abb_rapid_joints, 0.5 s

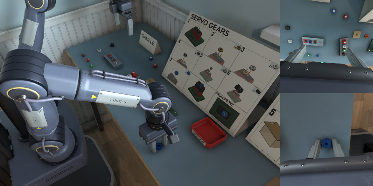R joints 22 7 -6 103 -20 62 -109, 359 -424 16, 0 -1 -100, -100 1 0, 33. L joints -32 39 -2 48 -16 103 27, 512 47 208, 0 0 -100, 0 -100 0, 110. Torso joints 285. Base. Camera 128 -775 662, 33 64 -69, 85 -53 -8
T_ROB_R: MoveAbsJ [21.6,6.8,-5.8,103.0,-19.7,61.9,-108.6], vmax, fine, tool0;
T_ROB_R: g_MoveTo 32.6;
T_ROB_L: MoveAbsJ [-31.7,38.8,-2.5,47.8,-16.3,103.1,27.3], vmax, fine, tool0;
T_ROB_L: g_MoveTo 110.0;
Set_torso [284.7];
Set_base [0.0,0.0,0.0];

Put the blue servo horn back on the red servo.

T_ROB_R: MoveAbsJ [21.3,6.5,-5.7,102.6,-19.7,62.6,-108.5], vmax, fine, tool0;
T_ROB_R: g_MoveTo 0.0;
